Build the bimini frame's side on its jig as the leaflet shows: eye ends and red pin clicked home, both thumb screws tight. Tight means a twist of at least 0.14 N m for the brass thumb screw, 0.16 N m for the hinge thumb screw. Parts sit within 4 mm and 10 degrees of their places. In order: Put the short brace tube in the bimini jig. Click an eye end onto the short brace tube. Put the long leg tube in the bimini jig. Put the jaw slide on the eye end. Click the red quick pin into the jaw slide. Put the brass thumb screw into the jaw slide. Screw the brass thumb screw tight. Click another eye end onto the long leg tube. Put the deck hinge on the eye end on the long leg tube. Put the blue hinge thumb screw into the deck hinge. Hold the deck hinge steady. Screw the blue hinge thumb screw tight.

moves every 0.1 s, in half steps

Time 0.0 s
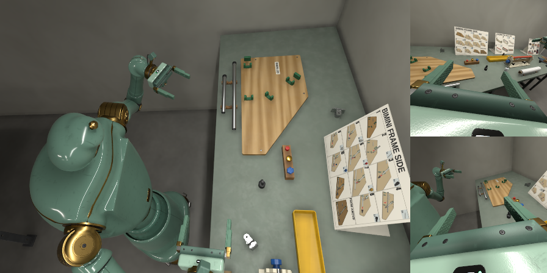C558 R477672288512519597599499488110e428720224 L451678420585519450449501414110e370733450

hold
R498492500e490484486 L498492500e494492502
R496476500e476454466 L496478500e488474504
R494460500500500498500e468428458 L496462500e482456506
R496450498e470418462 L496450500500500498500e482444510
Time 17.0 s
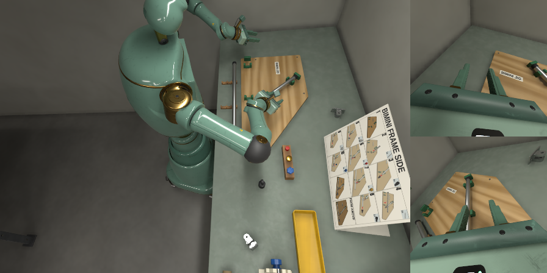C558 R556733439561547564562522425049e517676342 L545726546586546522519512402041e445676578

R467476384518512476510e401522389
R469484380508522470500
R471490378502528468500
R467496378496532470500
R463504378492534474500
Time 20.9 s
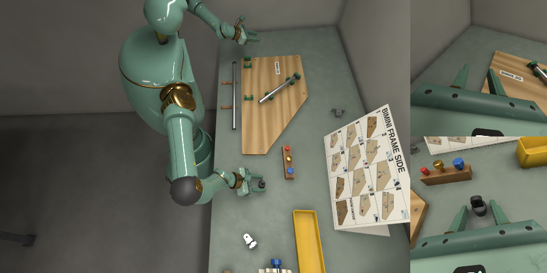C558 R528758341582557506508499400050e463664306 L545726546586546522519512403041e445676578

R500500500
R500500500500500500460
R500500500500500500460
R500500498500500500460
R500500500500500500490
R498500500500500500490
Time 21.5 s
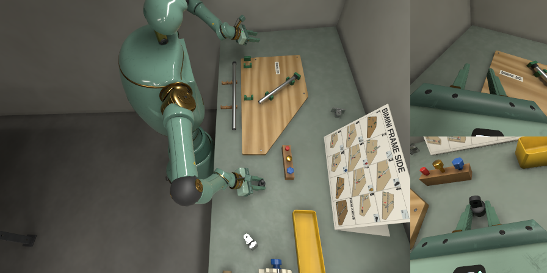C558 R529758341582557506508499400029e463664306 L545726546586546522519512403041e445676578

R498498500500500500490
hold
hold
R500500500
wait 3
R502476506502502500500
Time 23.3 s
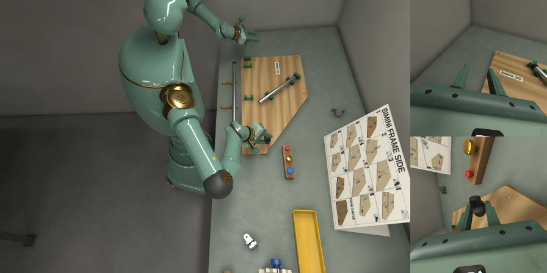C558 R540743392567571520437569466029e488677315 L545726546586546522519512403041e445676578

R500490630568562537500
R495492630566562537500
R487494628564564539500
R479496626560564541500e563558599
R475498620554562539500e551554601
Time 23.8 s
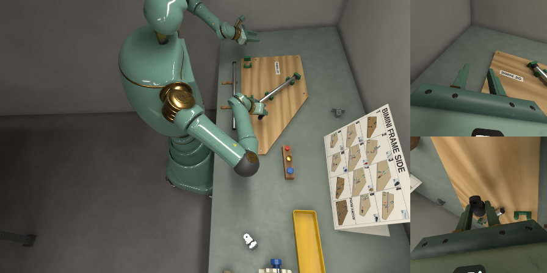C558 R537742427554579529420537547029e510693339 L545726546586546522519512403041e446676578

R475498604546554535500e535548588
R479498580536544528500e519538570
R485498554524532520500
R492496534516520512500
R496498516
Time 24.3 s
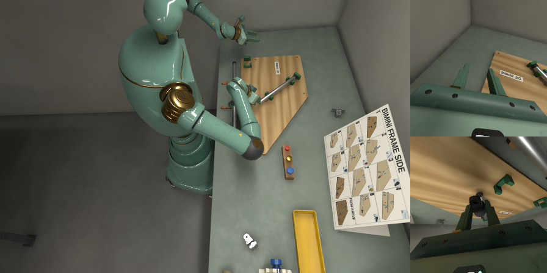C558 R532741447546582534439501580029e515702357 L545726546586546522519512403041e446676578

hold
R500500498500500500500
hold
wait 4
R498498498
hold
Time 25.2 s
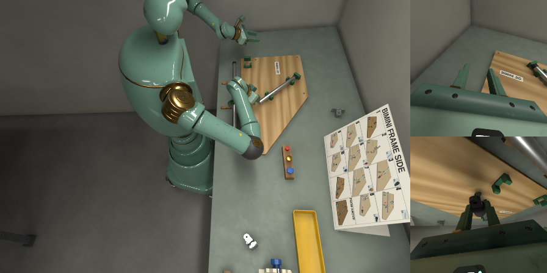C558 R532741447546582534440500580029e515702357 L545726546586546522519512403041e445676578

hold
hold
R500522500
R500542500500502502500
R502552500
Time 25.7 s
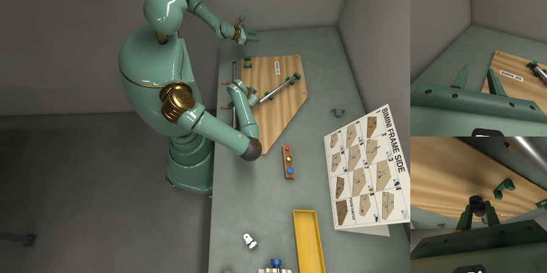C558 R532747447546582534441500581029e514704357 L545726546586546522519512403041e445676578

R504552500
R506538504500500502500
R508522508
R510512510
R510504508
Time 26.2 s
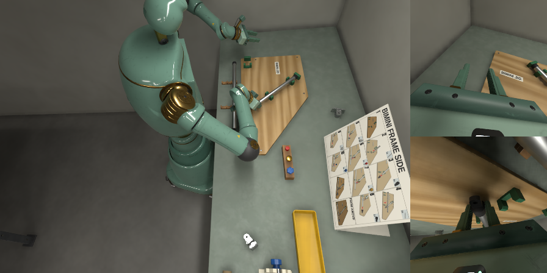C558 R535755449545583533441500581029e512708358 L545726546586546522519512403041e445676578

R506498504
hold
hold
hold
R506498504
R512498508
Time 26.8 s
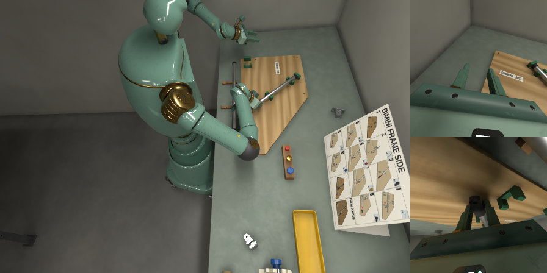C558 R536755450545583533441500581029e512708359 L545726546586546522519512403041e445676578

R512500510
R512498510
R512496508
R510498504
R504498502
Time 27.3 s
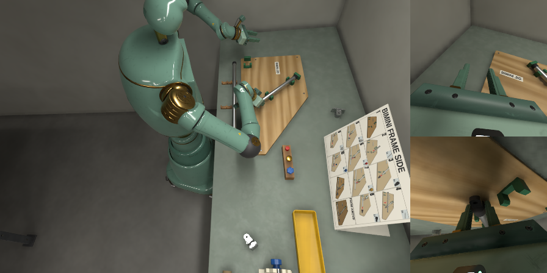C558 R539755452545583533441499581029e513708362 L545726546586546522519512403041e446676578

R502498502
hold
hold
R500500498500500500517
hold
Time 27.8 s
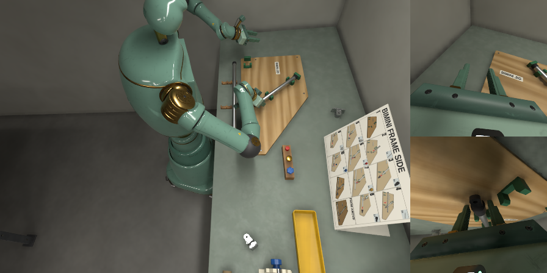C558 R539755452545583534441500580046e513707361 L545726546586546522519512403041e445676578

hold
hold
hold
R498474500e512484502
R498446504498496498500
R496436516490472490500
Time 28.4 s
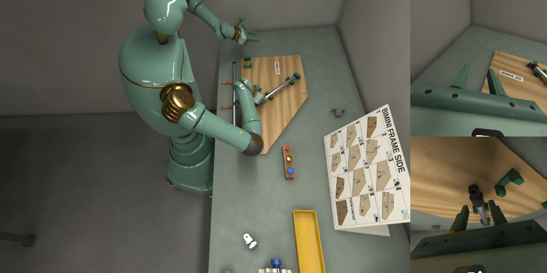C558 R539748453545582534438502578046e516704362 L545726546586546522519512403041e445676578

R494438530482444482500
R489446544476422472500
R487456552474410466504
R485464552474406460500
R483468548477404456500
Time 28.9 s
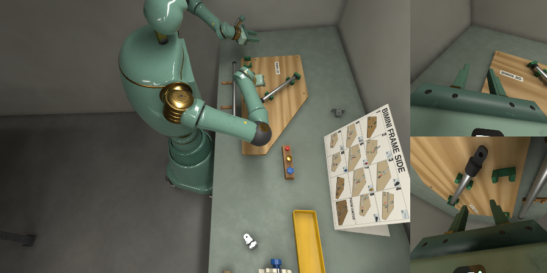C558 R536735465538579549408538509050e523693366 L545726547586546522519512403041e445676578

R479472544479406452500e518458512
R478476542481408448500
R476480540483410444500
R472484538485410442505
R468488534487412438500
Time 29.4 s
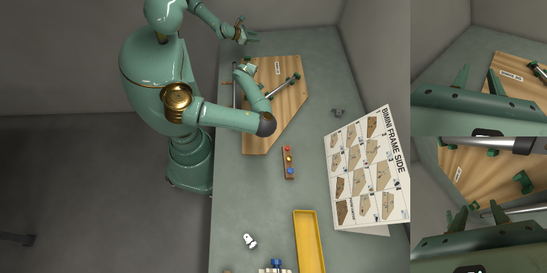C558 R529730476528571565464570438055e527683370 L545726546586546522519512403041e445676578

R466490530489414436500
R462494526491416432497
R460498522493420430500
R456502519495422428500
R454506517497424426500
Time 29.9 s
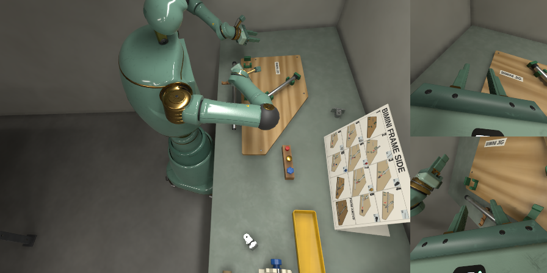C558 R518729483517561577560556443052e529676373 L545726546586546522519512403041e445676578

R452512513501428424500
R452516509503432426500
R456516507503444436500
R466512506505458448500
R476508504504470464500
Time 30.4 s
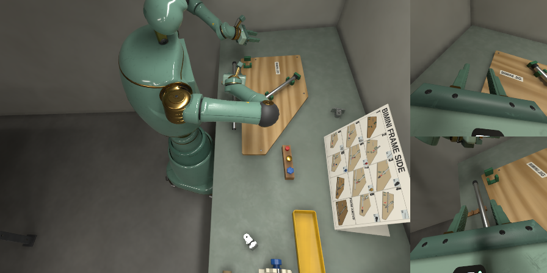C558 R507733485507551585599507487052e529677377 L545726547586546522519512403041e445676578

R486504502502482478500
R494502500500492488500
hold
hold
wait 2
R498522486490500502503
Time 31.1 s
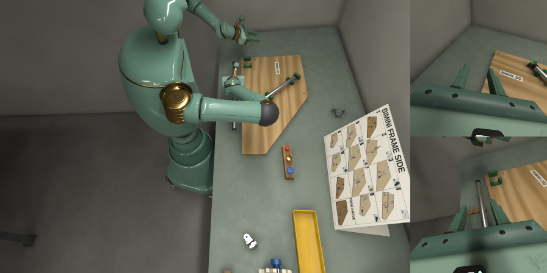C558 R506734486506551586600499493052e529677377 L545726546586546522519512403041e445676578

R498548470478500504493
R498568458470500504500
R497578454466500502494
R496572466472500502500
R498562482484500502500
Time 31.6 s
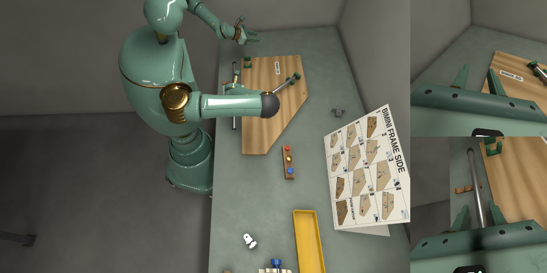C558 R505751476505570571600500493044e530672383 L545726546586546522519512403041e445676578

R498544492
R498526496498500500500
R498512498
hold
hold
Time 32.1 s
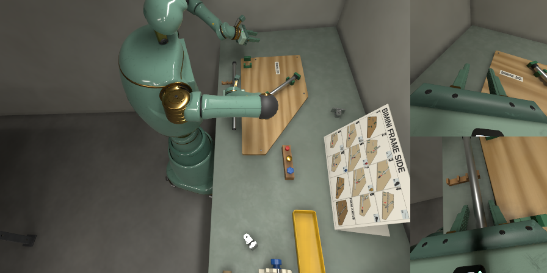C558 R505758475505572569600500493044e530676385 L545726546586546522519512403041e445676578

R500498500500500500460
R500498500500500500460
R498500500500500500460
R500500500500500498479
hold
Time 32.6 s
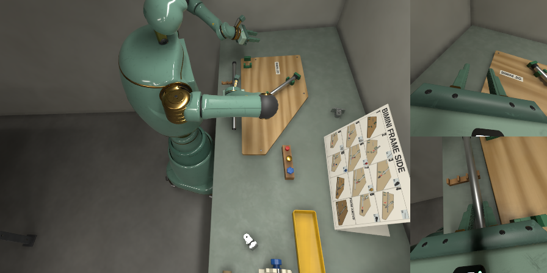C558 R505758475505572569600499493021e530676385 L545726546586546522519512403041e445676578

R500500500500500500500
hold
hold
R500476500
R506454500
R538448514500500498500
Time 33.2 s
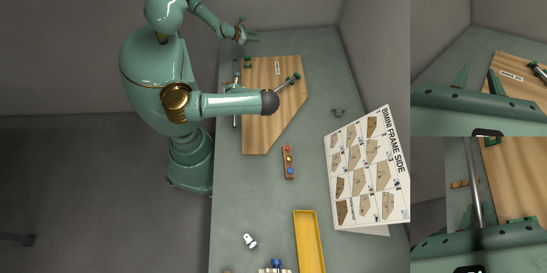C558 R507752475505572569600500493021e530671385 L545726546586546522519512403041e445676578

R568458525
R580474513
R574488495
R552496487502502500500
R532498486
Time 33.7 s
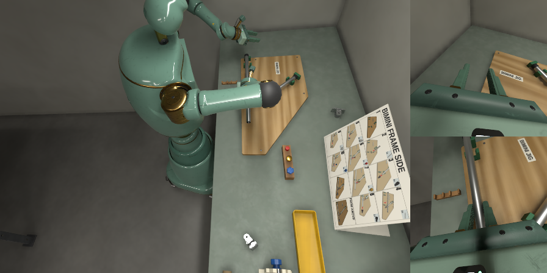C558 R524748477505572569600499493021e530660385 L545726546586546522519512403041e445676578

R514500492
hold
hold
hold
hold
R498512498
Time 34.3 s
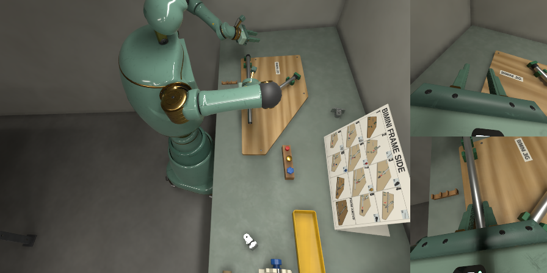C558 R525748476505572569600499493021e530660384 L545726546586546522519512403041e445676578

R498524498
R498526496
R498522498
R498516502
R500508506500500500500
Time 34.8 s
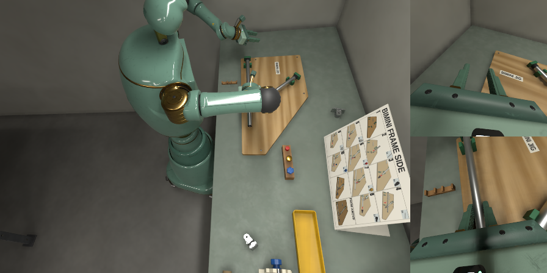C558 R525755476505572569600499493021e530667384 L545726546586546522519512403041e445676578

R498502504
R498500502
hold
hold
R498502500500500500521
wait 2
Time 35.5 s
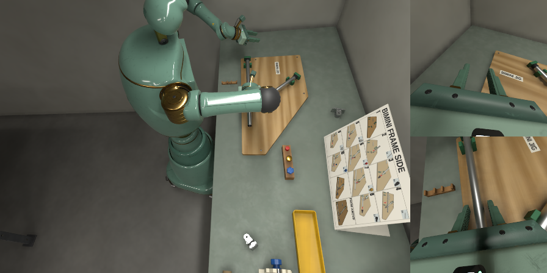C558 R525755476505572569600499493042e530667385 L545726546586546522519512403041e445676578

R498498500
hold
hold
hold
R500476496
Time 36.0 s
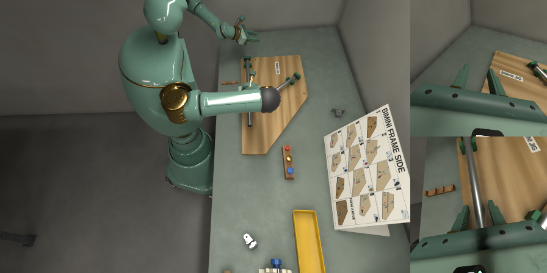C558 R525755476505572569600499493042e530667385 L545726546586546522519512403041e445676578

R502454488500504502500
R514448468498524510500
R531456446496546518500
R545468425498568524500
R553478409500582528500
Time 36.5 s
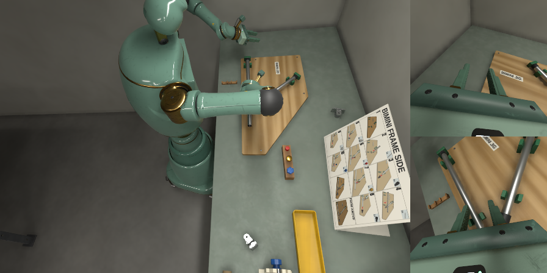C558 R533743463521575563588513455042e529657374 L545726547586546522519512402041e445676578

R553482401504588532500
R549484399508590532500
R545488395512590532500
R539490388514592534500
R531494380516592536500
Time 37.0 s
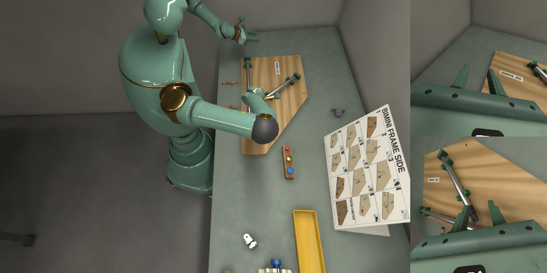C558 R545739434541581542517539410042e522659350 L545726546586546522519512402041e445676578

R523498374516592536500
R515500370518592536500e439512413
R509502370518594536503e433512415
R502506368516594536500e429520425
R496508370516592534503
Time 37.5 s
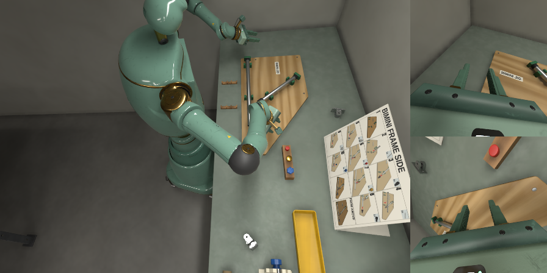C558 R548740399539590520432543441046e506662327 L545726546586546522519512403041e445675578

R488510370514592532500
R484508370512590530500
R480508370510590528500
R476510370508592528500
R469512372506590526500
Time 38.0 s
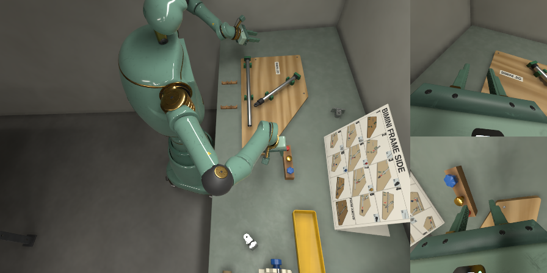C558 R543743364523597503404522519046e485665313 L545726546586546522519512402041e445675578

R467512374506590524504
R463510374504590522500
R461506376502588522497
R457506378500588520500
R453506379498590518500e448514491
